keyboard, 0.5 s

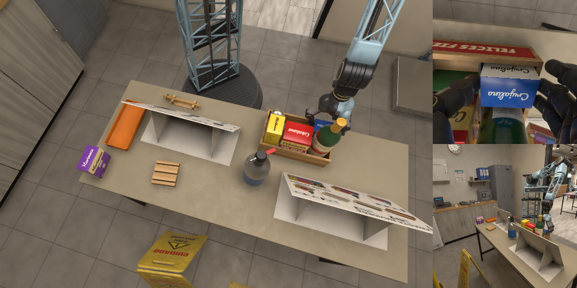R 397 894 452, 1 99 -11, 97 -3 -24, 78, tips 0 -46 175, 30 64 178, 0 56 179, -30 55 179. Camera 1003, -4 92 38, 100 4 0

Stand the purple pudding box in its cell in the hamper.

> r15 z42 thumb 0 -25 0 index 0 17 -1 middle 0 17 -1 ring 0 17 -1
